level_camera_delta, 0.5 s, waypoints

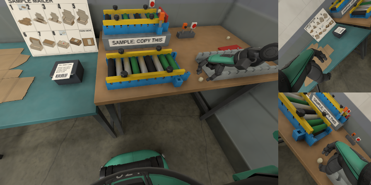R 332 345 353, -2 100 3, -49 -4 87, 37, tips 15 21 124, 23 72 125, 6 73 125, -10 41 66, -22 40 59. L -585 171 19, 0 100 1, -2 1 -100, 46, tips 15 -16 124, 24 -78 126, 7 -77 125, -10 -40 66, -22 -39 59. Base. Head -10 45. Camera 1234, 3 82 57, 100 -3 0

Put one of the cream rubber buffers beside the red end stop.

R499504500500500500493t501503501i500498500m500497500r500499500l500500499 L500501500500501500499t500499500i500500500m500500500r500500500l500500499 B500500500 E499500
